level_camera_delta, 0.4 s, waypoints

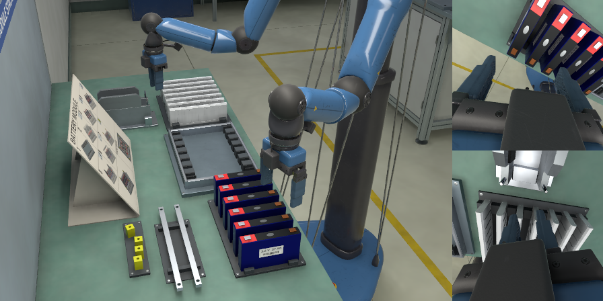R -249 775 1689, 0 100 0, -57 0 82, 28. L 126 697 948, 0 100 0, -57 0 82, 94. Base. Camera 895, 0 53 85, 100 0 0

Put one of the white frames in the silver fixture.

R646520446500540500500 L499500501500500500500 B500500500
